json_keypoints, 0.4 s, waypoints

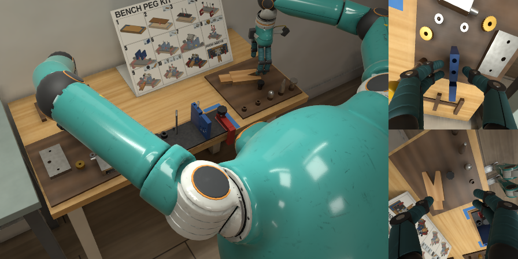R 514 -307 142, 0 0 -100, -93 38 0, 76, tips 0 -47 146, 12 46 147, -12 46 147. L 608 299 74, 0 0 -100, -24 97 0, 34, tips 0 26 146, 12 -25 147, -12 -25 146. Base. Camera -203 425 934, 54 -37 -75, -53 -85 3
{"right": {"points": [514.9, -306.9, 261.6, 558.9, -325.6, 141.5, 469.9, -289.4, 141.7], "thumb": [0.0, -47.3, 145.8], "index": [11.5, 45.9, 146.6], "middle": [-11.5, 45.8, 146.9]}, "left": {"points": [608.6, 299.2, 194.1, 601.8, 325.5, 74.1, 614.6, 272.7, 74.1], "thumb": [0.0, 26.3, 145.7], "index": [11.5, -25.4, 146.5], "middle": [-11.5, -24.8, 146.3]}, "base": [0.0, 0.0, 0.000]}

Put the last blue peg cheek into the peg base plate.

{"right": {"points": [515.0, -306.9, 261.4, 559.2, -325.7, 141.3, 469.7, -289.3, 141.5], "thumb": [0.0, -46.9, 145.8], "index": [11.5, 46.2, 146.6]}, "left": {"points": [609.0, 299.7, 193.5, 603.4, 320.9, 73.5, 613.8, 278.3, 73.5], "thumb": [0.0, 20.3, 145.7], "index": [11.5, -20.4, 146.5], "middle": [-11.5, -20.8, 146.3]}, "base": [0.1, 0.1, 0.000]}
